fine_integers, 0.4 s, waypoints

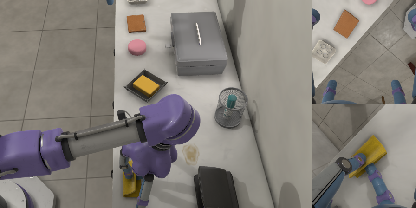R 608 -367 833, -36 10 -93, 89 -26 -37, 1, tips 0 -8 182, 127 0 171, 0 13 181, -128 0 171. L 738 224 1023, 0 0 -100, -36 -93 0, 195, tips 0 110 179, 110 0 179, 0 -110 179, -110 0 179. Camera 536 -744 1650, 20 56 -80, 94 -34 0
60786,-36669,83280,-22590,-16852,3269,127,0,-810,18170,12665,-4,17149,-3,1277,18065,-12756,-4,17095,73819,22399,102308,-30892,5701,-13,19540,0,10978,17881,10986,-3,17877,-1,-10986,17877,-10986,-1,17877

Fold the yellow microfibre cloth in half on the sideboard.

60806,-36700,83301,-22592,-16851,3271,1595,0,-1714,17808,14613,-4,15733,-3,1777,17865,-14602,-4,15737,73824,22412,102292,-30891,5703,-7,19540,0,10979,17881,10987,-3,17877,-1,-10987,17877,-10987,-1,17877
